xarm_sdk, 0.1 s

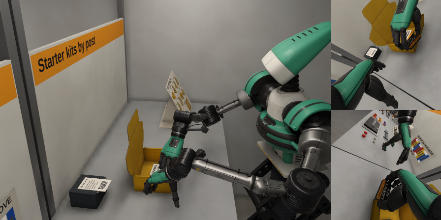R 497 68 124, 1 0 -100, 53 85 0, 60, tips 15 12 125, 21 86 126, 4 86 125, -13 80 121, -27 82 109. L 559 237 138, -1 0 -100, -64 77 0, 96, tips 15 12 123, 21 -106 124, 4 -106 125, -13 -107 122, -27 -102 103. Base. Camera 648 1073 809, -10 -92 -38, -99 11 0
right.set_servo_cartesian([497.2, 68.0, 123.7, 179.8, 0.6, 148.3])
right.set_gripper_position(529)
right.move_thumb(15.3, 11.5, 124.9)
right.move_index(20.7, 85.9, 125.5)
right.move_middle(3.9, 86.5, 125.2)
right.move_ring(-13.0, 79.8, 121.4)
right.move_little(-27.2, 81.5, 109.3)
left.set_servo_cartesian([558.7, 237.2, 138.2, 179.7, -0.4, -140.0])
left.set_gripper_position(850)
left.move_thumb(14.9, 11.9, 123.1)
left.move_index(20.8, -105.8, 124.2)
left.move_middle(3.9, -106.0, 125.1)
left.move_ring(-12.7, -106.9, 121.6)
left.move_little(-27.1, -102.1, 103.4)
base.move(0.0, 0.0, 0.0)

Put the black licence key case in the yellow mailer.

right.set_servo_cartesian([520.8, 4.0, 126.3, 179.2, 0.9, 154.3])
right.set_gripper_position(398)
right.move_thumb(16.6, 33.5, 121.8)
right.move_index(21.0, 72.6, 124.9)
right.move_middle(4.0, 79.2, 124.6)
right.move_ring(-12.8, 79.4, 121.3)
right.move_little(-27.2, 81.4, 109.3)
left.set_servo_cartesian([558.4, 237.6, 138.1, 179.7, -0.4, -140.0])
left.move_thumb(14.9, 12.6, 122.5)
left.move_index(21.1, -105.3, 124.0)
left.move_middle(3.9, -106.2, 125.1)
left.move_ring(-12.5, -106.1, 121.7)
left.move_little(-27.6, -104.6, 101.8)
base.move(0.0, -0.1, 0.0)
